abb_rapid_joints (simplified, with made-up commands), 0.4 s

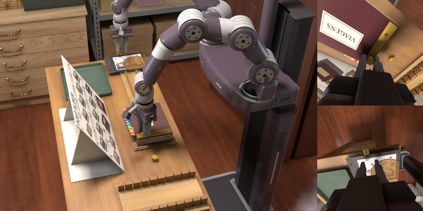R joints 46 45 24 77 1 34 46, 376 -514 925, 0 1 -100, -100 5 0, 28. L joints -16 34 33 85 -1 28 -147, 450 78 930, 0 1 -100, -30 96 1, 23. Torso joints 794. Base. Camera 842 1343 2129, -26 -73 -63, -95 32 2
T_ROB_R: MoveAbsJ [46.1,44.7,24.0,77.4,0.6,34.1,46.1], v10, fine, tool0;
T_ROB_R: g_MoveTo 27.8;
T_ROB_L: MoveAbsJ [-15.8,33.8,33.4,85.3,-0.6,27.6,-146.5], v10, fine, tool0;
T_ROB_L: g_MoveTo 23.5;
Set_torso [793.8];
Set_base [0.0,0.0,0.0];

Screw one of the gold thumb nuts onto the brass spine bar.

T_ROB_R: MoveAbsJ [46.1,44.7,24.1,77.4,0.6,34.0,46.1], v10, fine, tool0;
T_ROB_L: MoveAbsJ [-15.5,33.9,33.2,85.2,0.3,28.2,-148.0], v10, fine, tool0;
T_ROB_L: g_MoveTo 38.5;
Set_base [0.2,0.0,0.0];
